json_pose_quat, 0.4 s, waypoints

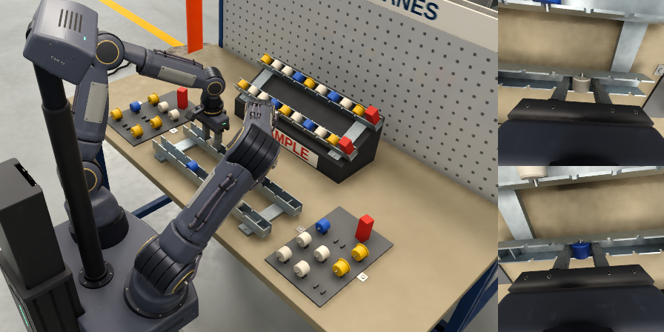R 476 -58 42, 0 0 -100, -1 100 0, 38. L 475 142 42, 0 0 -100, -1 100 0, 44. Base. Camera -319 -851 1025, 53 55 -65, 74 -67 4
{"right": {"position": [0.476, -0.058, 0.042], "rotation": [0.001, 0.007, -1.000, 0.000], "gripper": 0.038}, "left": {"position": [0.475, 0.142, 0.042], "rotation": [0.000, -0.003, 1.000, 0.001], "gripper": 0.044}, "base": [0.000, 0.000, 0.000]}

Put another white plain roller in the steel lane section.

{"right": {"position": [0.476, -0.058, 0.045], "rotation": [0.002, 0.007, -1.000, 0.000], "gripper": 0.046}, "left": {"position": [0.476, 0.142, 0.045], "rotation": [0.001, -0.003, 1.000, 0.001], "gripper": 0.046}}
